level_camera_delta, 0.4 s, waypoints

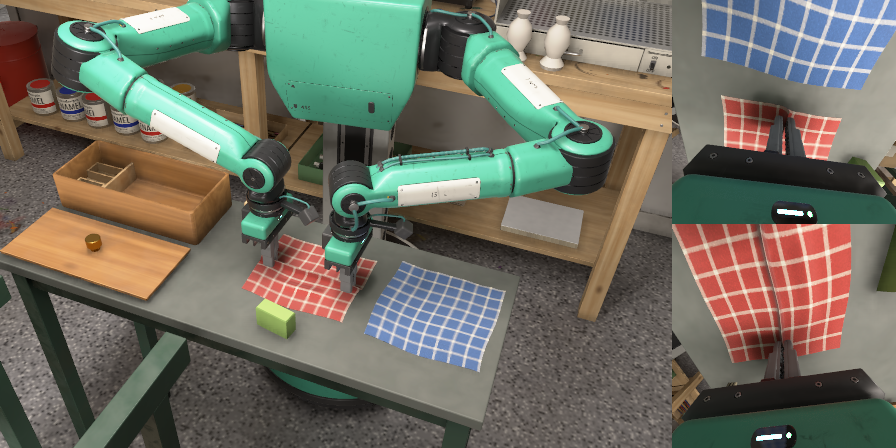R -108 817 901, 0 100 0, -39 0 -92, 3. L 36 818 837, 1 100 0, -38 0 -92, 5. Base. Camera 831, 1 63 78, 100 -2 0

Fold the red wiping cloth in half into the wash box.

R499500499500500500502 L499500500500500501499 B500500500
